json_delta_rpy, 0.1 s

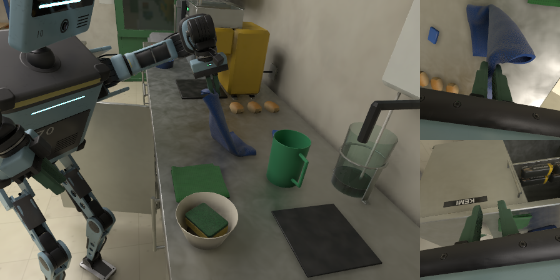R 423 -184 130, 29 37 -89, -78 62 0, 26. L 508 345 214, 21 19 -96, -69 -66 -29, 8. Camera 944 -434 568, -42 74 -52, 85 53 8

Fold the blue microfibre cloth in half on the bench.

{"left": {"position": {"x": -7.9, "y": -7.3, "z": -8.4}, "grip": 0.05}}
